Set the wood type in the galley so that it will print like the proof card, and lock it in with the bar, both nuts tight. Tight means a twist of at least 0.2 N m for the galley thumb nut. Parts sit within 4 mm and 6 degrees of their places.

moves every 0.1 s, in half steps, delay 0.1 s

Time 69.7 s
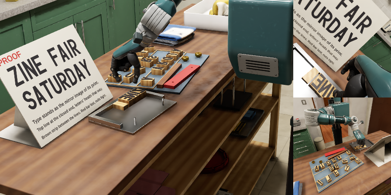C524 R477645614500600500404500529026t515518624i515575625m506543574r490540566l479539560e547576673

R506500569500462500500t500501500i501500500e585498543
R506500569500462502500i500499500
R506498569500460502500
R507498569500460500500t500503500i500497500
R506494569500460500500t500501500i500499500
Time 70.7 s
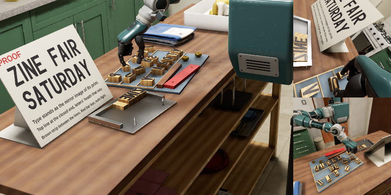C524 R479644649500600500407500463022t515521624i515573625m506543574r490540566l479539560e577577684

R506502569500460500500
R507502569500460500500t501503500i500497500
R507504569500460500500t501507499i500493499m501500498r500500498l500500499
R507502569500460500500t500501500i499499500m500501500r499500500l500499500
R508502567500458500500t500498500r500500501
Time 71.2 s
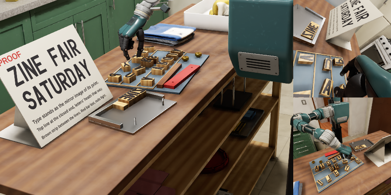C524 R481645668500600499425500434015t515526624i515569625m506543573r490540565l479539559e577584684

R508502565502458500500i500503500r500500501
R510504566502460500500e462512494
R510504566502462500500l500501500
R509504563502464500500
R505506554500466500500
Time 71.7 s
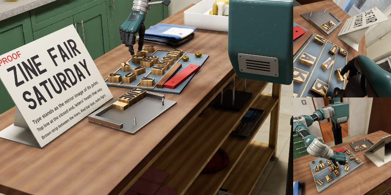C524 R482646685500600500451499413021t515522624i515571625m506544574r490540566l478539560e568587682

R506510546500472498500
R505510534502478498500
R506510522502486500500
R504512509502490500500
R502516502
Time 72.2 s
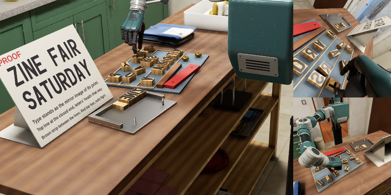C524 R483649694500600500467499406021t515522624i515571625m506544574r490540566l478539560e558590679

R500518498
R499516496
R501510496
hold
hold
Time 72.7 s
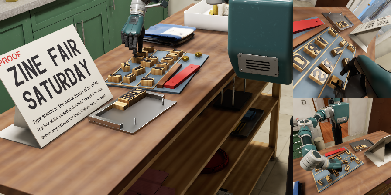C524 R483653694500600500468500405021t515522624i515571625m506544574r490540566l478539560e557592678

hold
R501502496
R500508498
R500512498
R501514496
R501512496
R501510496
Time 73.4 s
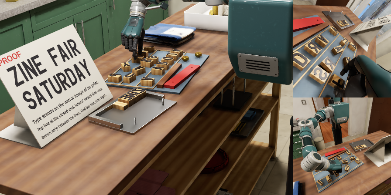C524 R483655694500600500468500405021t515522624i515571625m506544574r490540566l478539560e556594678

R500506498e489500495
R500504498
R500500498
hold
hold
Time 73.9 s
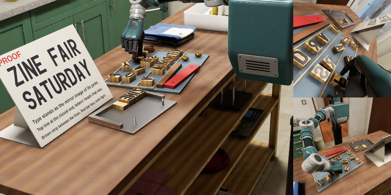C524 R482657694500600500468500405021t515522624i515571625m506544574r490540566l478539560e555593678

Rt500505500i500496500
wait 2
Rt500504500i500496500
Rt500504500
Rt500504500i500496500
Rt500502499i500498499
Rt500506498i500494498m500500498r500500498l501500498
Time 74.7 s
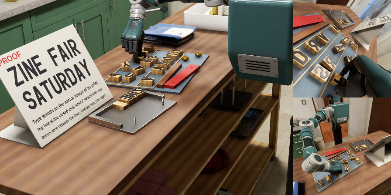C524 R483657694500600500468500405012t515529624i516566625m506544574r490540566l479539559e555593678

Rt501510497i501490497m501500497r500500497
Rr500500497l501500497
Rt501510498i501490498m500500497r500500497
Rm500500497r500500497l500500498
R503494497m500500497r500500497l500500498
R503488497m500500497r500500497l500500498
R503478497
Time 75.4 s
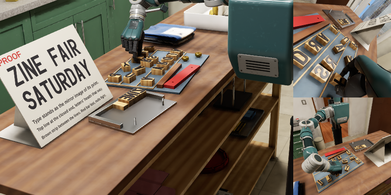C524 R483657694500600500468500405011t515529624i515566625m507544568r490540560l479540555e556593678

R501470496m500500497r500501497l500501498
R498462498
R499460496m500500497l500501498
R499468487500502500500
R499478477m500501498r500501499l500501499
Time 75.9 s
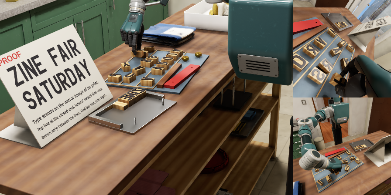C524 R482649694500600500467500405011t515529624i515566625m507544564r490541557l478541552e557590679

R496482460500502500500
R494482443500504500500
R490482424500506500500i502490497r499501499e525484509
R491486410500506500500
R489492399500506500500
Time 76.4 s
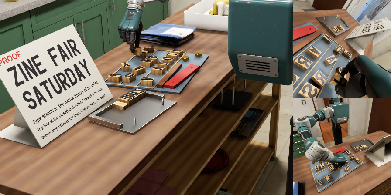C524 R480645682500600500464500407011t515529624i515565625m507545563r490542556l478542551e563586681

R488500397498506500500
R484500396498508500500e502496502
R483500398500508500500
R483498398500508502500
R484496396500506502500e485492493
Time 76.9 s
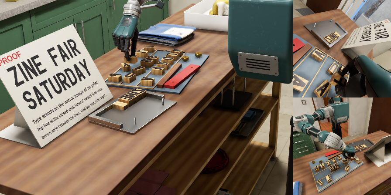C524 R477644656501600500458501409011t515529624i516565625m507545563r490542556l478542551e564585681

R488496397500506502500
R491496398500506500500e479484491
R494498396498508500500
R493498392500508500500
R491496392500508500500e463482484
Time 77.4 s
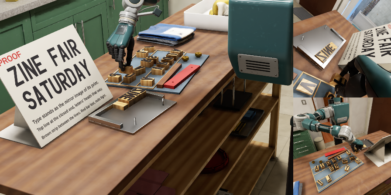C524 R474644631500600500453500412011t515529624i516565625m507545563r490542556l478542551e557582679

R488498395500506500500
R483500398500506502500e449480472
R481508398500506502500
R482506402500508502500
R487504407500506500500e447480462
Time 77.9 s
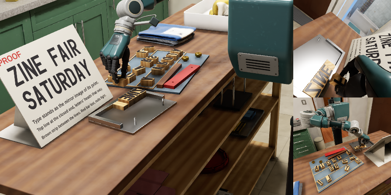C524 R470645605500600500448500415011t515529624i516565625m507545563r490542556l478542551e544577671

R491504418500506500500
R493506431
R497510450500504502500
R499510467
R502514482
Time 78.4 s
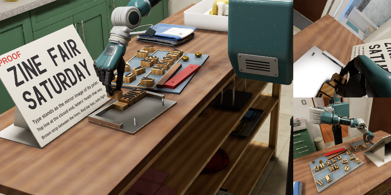C524 R468647589500600500444500417011t515529624i516565625m507545563r490542556l478542551e535573664

R502518490
R501520496e495508497
R498516498
R498508498500500500500
hold
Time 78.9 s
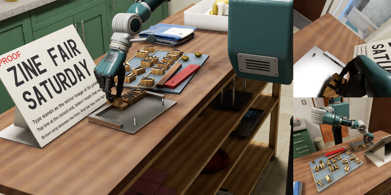C524 R468651587500600500444500417011t515529624i516565625m507545563r490542556l478542551e534574663

hold
hold
R502502498
R504506501
R504512501502502500500
R502514498
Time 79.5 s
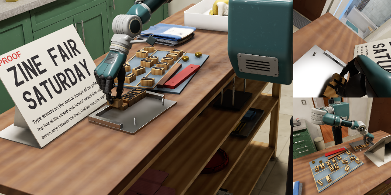C524 R468652588500600500444500417011t515529624i516565625m507545563r490542556l478542551e534575663

R501514496
R498514498
R498512498
R500508500
R504506501
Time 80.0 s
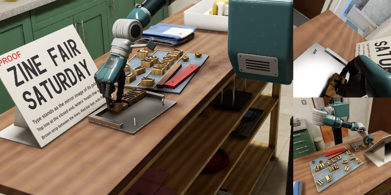C524 R468655588500600500444500417011t515529624i516565625m507545563r490542556l478542551e533577662

R503504503
R505500503
R503498505
R503498505
R503500503
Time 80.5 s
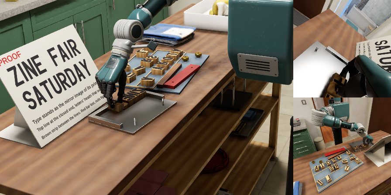C524 R469656589500600500444500417011t515529624i516565625m507545563r490542556l478542551e534577664

hold
Rt501508498i501493498r500501500
Rt500503499i500497499r500501500
Rt500499500i500501500r500499500
Rt500498500r500499500
Rt500498500i500501500
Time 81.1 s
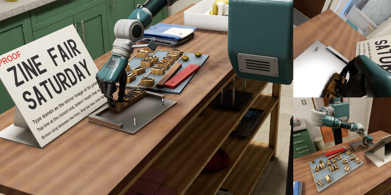C524 R469656590500600500444500417013t515528624i516567625m507545563r490542556l478542551e535577664

Rt500497500i500502500
Ri500502500
hold
Rt500498500m500499504r500500503l500499501
Rm500498507r500499504l501497503
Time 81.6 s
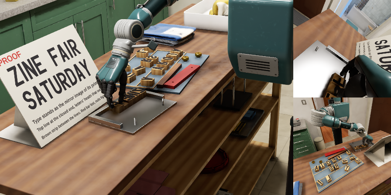C524 R469656590500600500444500417017t515525624i516569625m507545563r490542556l478542551e535577664

Rm500498507r500499507l501498505
Ri499501500m500500506
Rm500500505r500500504l500500502
Rm500500502l500500502
Rm500500502r500500502
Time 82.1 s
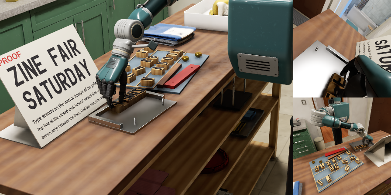C524 R469656590500600500444500417018t515524624i515571625m507543573r490541564l479539557e535577664

Rl500500502
Rl500500502
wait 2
R500496498
R500488498
R500478498498500500500
R503472497e504486501
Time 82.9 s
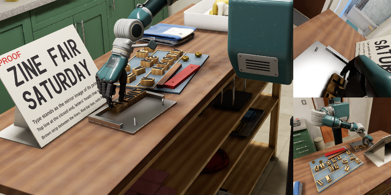C524 R469654590500600500444500417018t515524624i515571625m507543574r490541566l478539560e535576664

R503470497500500500500
R502470498t500499500
R503478503500504500500
R508484512500508500500t500499500i500501500
R513488525500514500500
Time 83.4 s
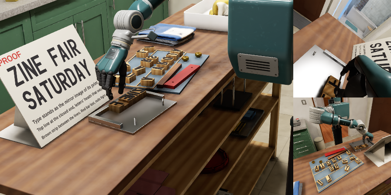C524 R469648590500600500442500418019t515523624i515571625m507543574r490541566l478539560e537572665

R519486537500522500500t500498500i500501500
R526488549500528500500
R531490556500534500500t500498500i500502500e552462524
R533494564500538498500
R534496569500540498500t500498500i500502500
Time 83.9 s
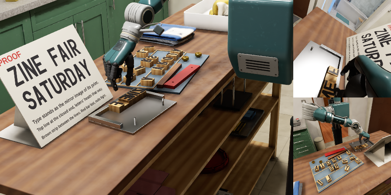C524 R475645602500600499425499433022t515521624i515573625m507543574r490541566l478539560e549564671

R534500571502540500500
R536500571502540500500t500497500i500502500
R536502571500540498500
R538502572500540498500i500502500e574530535
R539502574500540500500t501499500
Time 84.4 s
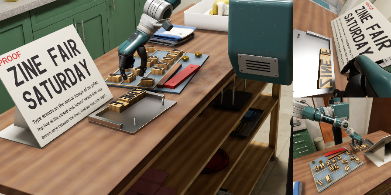C524 R484645621500600499407500463026t514518624i515575625m507543574r490541566l478539560e566565679

R540502578502540500500t501498500i500502500
R538502578502540498500
R537500576502540498500
R533498573500540500500t500499500
R531498572500540500500
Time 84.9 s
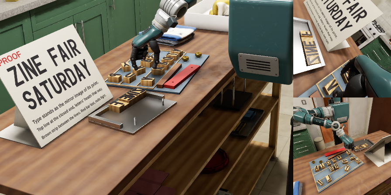C524 R493645641500600500400500497029t515516624i515577625m507543574r490541566l478539560e585572684

R528502570500540500500
R529504564502536498500
R527510553502532498500
R526512542502526500500
R518514529500518500500
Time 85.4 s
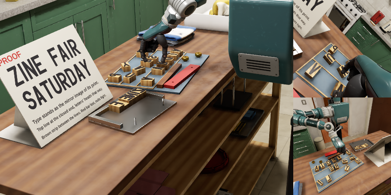C524 R500647657500600499404500529030t515516624i515578625m507543574r490541566l478539560e596576685

R512516519500512500500
R507518508
R503520503
R502518498
R500516498
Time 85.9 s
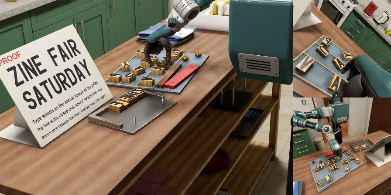C524 R502651661500600499407500535030t515516624i515578625m507543574r490541566l478539560e598579685

hold
hold
hold
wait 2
R500504498502502498500
R498508498
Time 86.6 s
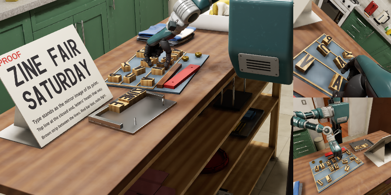C524 R502653661500600500407500536030t515516624i515578625m507543574r490541566l478539560e597579685

R499512496
R501512496
R501512496
R500510498
R500508498
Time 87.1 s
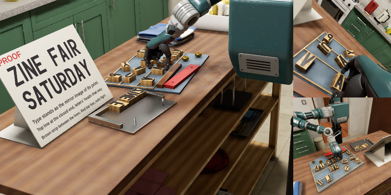C524 R502656661500600500407500536030t515516624i515578625m507543574r490541566l478539560e596580685

hold
R501502496
hold
Rt500505500i500495500
hold
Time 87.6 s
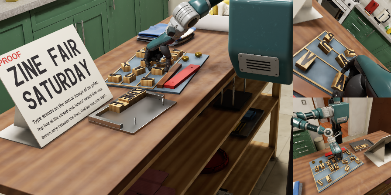C524 R502657661500600500407500536028t515517624i515576625m507543574r490541566l478539560e595580685

Rt500505500i500495500
Rt499500500i500499500
Rt500504499i501495499m500500499l501500499
Rt500509499i501491499m500500497r500500497l501500497
Rt501511498i501489498
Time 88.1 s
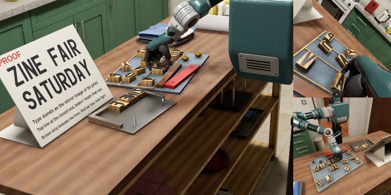C524 R502657661500600500407500536023t515520624i515573625m507543573r490541565l479539558e595580685

Rm500500497r500500497l501500497
Rt501512498i501488498m500500497r500500497l500500498
Rm500500497l500500498
Rm500500497r500500497l500500498
Rm500500497l500501498
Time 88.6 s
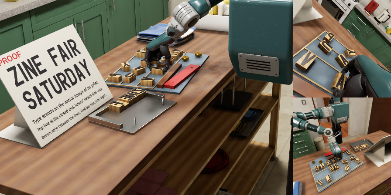C524 R502657661500600500407500536023t515520624i515572625m507543568r490540560l479539555e595580685

Rm500500497r500501497l500501498
hold
R500492498m500501497r500501498l500501498
R500486498
R500478498500500502500
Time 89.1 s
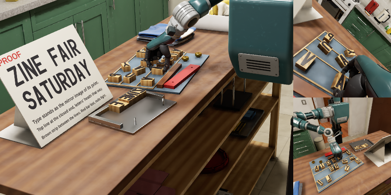C524 R502656661500600500407500536023t515520624i515572625m507544563r490541557l478541551e596580685

R501474496m500501499r500501499l500501499
R500466498
R498464498
R496468491
R493476478
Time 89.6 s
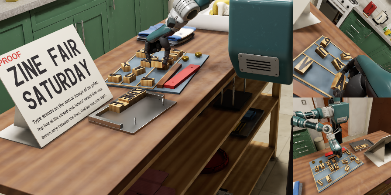C524 R502648661500600500407500536024t515520624i515572625m507545563r490542556l478542551e598578685

R486480462500502498500
R477482446500504498500
R469484434500506500500e431478497
R463492424500506500500
R459496413500508500500
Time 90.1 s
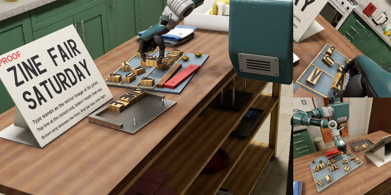C524 R495644648500600500408500539024t515520624i515572625m507545563r490542556l478542551e583574684

R457500405500508500500e390488480
R458502403500508500500
R460502403500506500500
R462500404500508500500e393494456
R459496405500508502500
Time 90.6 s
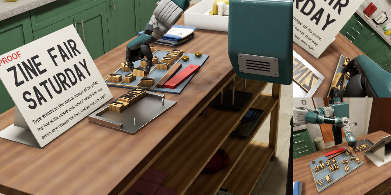C524 R485645624500600500411501546024t515520624i515572625m507545563r490542556l478542551e555572676

R457498405500508500500
R459500405500506500500e403500436
R458498403500506500500
R456496402500508500500
R456500409500508500500e424508424
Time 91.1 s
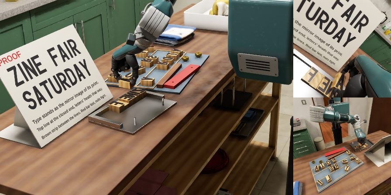C524 R474645601500600500414501551023t515520624i515572625m507545563r490542556l478542551e531572659

R463506418500506502500
R468508430500506502500
R475508437
R482510453500504500500e469508454
R489512467
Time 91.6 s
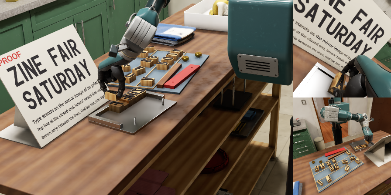C524 R466647584500600499417501555023t515520624i515572625m507545563r490542556l478542551e518575644

R496516483
R499518494
R500518500
R502514498
R503510497
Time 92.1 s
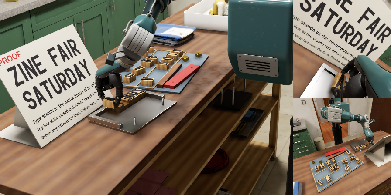C524 R465651582500600499417500556023t515520624i515572625m507545563r490542556l478542551e517577641

hold
hold
hold
R500502500502500502500
R498506502503500503500
R498512500
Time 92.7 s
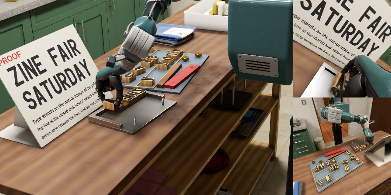C524 R465652582499600500417499556023t515520624i515572625m507545563r490542556l478542551e516578641

R500514498502500500500
R502514498502500500500
R502512498
R500510498
R502508500
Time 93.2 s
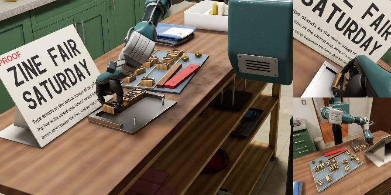C524 R465655582499600502417498556023t515520624i515572625m507545563r490542556l478542551e516580640

hold
R502502502
R502500502
hold
R502502500
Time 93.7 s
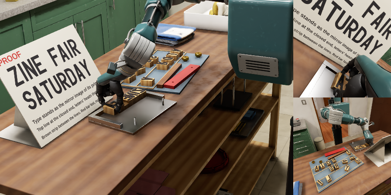C524 R465656583499600501417498556023t515520624i515572625m507545563r490542556l478542551e516580641

Rt501509499i501491499r500501500
Rt500503500i500497500
Rt500499500i500501500r500499500
Ri500502500r500499500
Rt500499500i500503500
Rt500499500i500503500
Rt500497500i500505500
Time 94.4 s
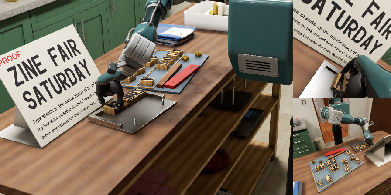C524 R465656583498600502417498556027t515517625i515573625m507545563r490542556l478542551e516580641

Ri500505500
Rt500499500i500505500
Ri500504500
hold
hold
R500494498498500498500
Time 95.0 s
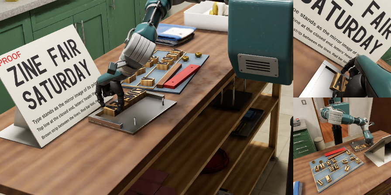C524 R465656583499600502417498556031t515516624i515578625m507545563r490542556l478542551e516580641

R500486498497500497500
R500476498m500499502r500500501l500499501
R502470498i500499500m500499505r500498503l501497503e505478505
R502468498i500498500m500500506r500499506l500499504
R500470498m500500506l500499503
